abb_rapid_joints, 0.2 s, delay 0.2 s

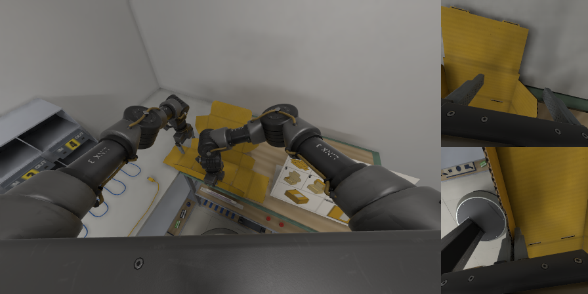R joints 73 -7 -112 83 -72 -12 116, 406 16 63, -3 -6 -100, 91 -41 0, 3. L joints 74 -1 -122 22 -60 27 9, 644 180 58, -4 -9 -99, 91 -41 0, 110. Torso joints 868. Base. Head -1 54. Camera 122 -1 754, 58 -1 -81, -2 -100 0
T_ROB_R: MoveAbsJ [73.5,-7.2,-112.1,82.9,-71.5,-12.2,115.7], vmax, fine, tool0;
T_ROB_R: g_MoveTo 2.6;
T_ROB_L: MoveAbsJ [73.6,-0.7,-121.9,22.3,-59.9,27.0,9.4], vmax, fine, tool0;
T_ROB_L: g_MoveTo 109.8;
Set_torso [868.4];
Set_base [0.0,0.0,0.0];
Set_head [-1.1,54.5];

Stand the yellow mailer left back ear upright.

T_ROB_R: MoveAbsJ [73.3,-7.2,-112.2,82.6,-71.2,-12.1,115.3], vmax, fine, tool0;
T_ROB_R: g_MoveTo 0.0;
T_ROB_L: MoveAbsJ [73.7,0.2,-115.0,27.9,-62.0,18.9,10.7], vmax, fine, tool0;
